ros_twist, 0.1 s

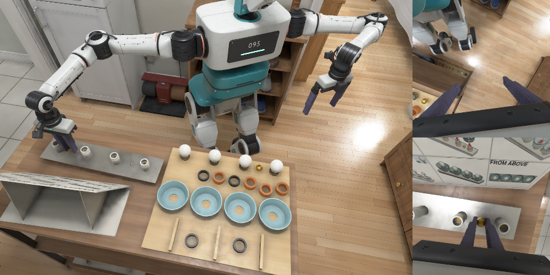R 118 -751 61, 0 0 -100, -56 -83 0, 23. L 345 250 162, 0 0 -100, 0 100 0, 128. Base. Camera 865 -495 935, -55 25 -79, 37 93 3

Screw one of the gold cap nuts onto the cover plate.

right_twist: {linear: {x: -0.007, y: 0.000, z: -0.022}, angular: {x: 0.00, y: 0.00, z: 0.00}}
right_gripper: {position: 0.000}
left_twist: {linear: {x: 0.000, y: 0.000, z: 0.000}, angular: {x: 0.00, y: 0.00, z: 0.00}}
left_gripper: {position: 0.128}
cmd_vel: {linear: {x: 0.000, y: 0.000}, angular: {z: 0.00}}
